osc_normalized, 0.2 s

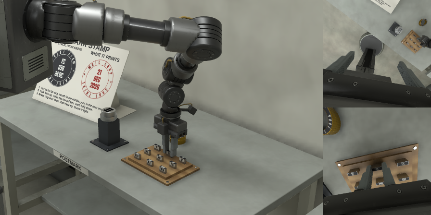R 368 -451 38, 0 0 -100, -39 -92 0, 24. L 313 -50 510, 0 0 -100, 0 -100 0, 110. Camera -1116 -1026 890, 85 35 -40, 38 -92 1

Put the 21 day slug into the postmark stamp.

[-0.001, 0.001, 0.061, 0.000, 0.000, 0.000, 0.61, 0.000, 0.000, 0.000, 0.000, 0.000, 0.000, -1.00]
